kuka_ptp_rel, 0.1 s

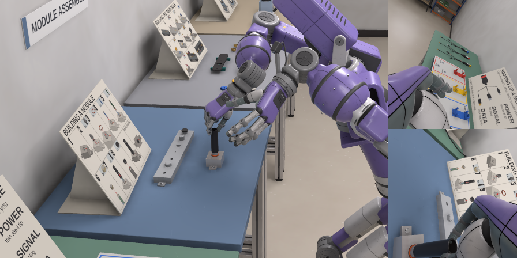R joints 142 26 -106 122 -123 68 -127, 495 5 117, 30 -29 -91, 69 72 0, 10, tips 16 29 124, 16 62 126, 7 45 63, -10 43 56. L joints 106 111 -32 132 -110 92 -33, 378 482 372, 90 2 -43, 14 -95 26, 96, tips 15 12 123, 21 -106 124, 4 -106 125, -13 -107 122. Torso joints 362. Base. Camera 203 1880 988, 17 -89 -41, -99 -17 -5

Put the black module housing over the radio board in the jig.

R: PTP_REL {A1 -0.22, A2 -0.02, A3 -0.14, A4 0.02, A5 -0.33, A6 -0.03, A7 0.14}
R: GRIP(0.0)
